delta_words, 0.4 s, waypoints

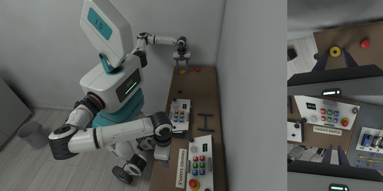R -14 699 346, 0 100 0, -24 0 -97, 23. L 190 850 1196, 0 100 0, 97 0 -25, 59. Base. Camera 868, -11 67 74, 99 16 0

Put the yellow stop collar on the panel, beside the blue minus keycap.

R away 1 tipaway 0 L right 1 down 4 tipaway 0 close 24 B500500500
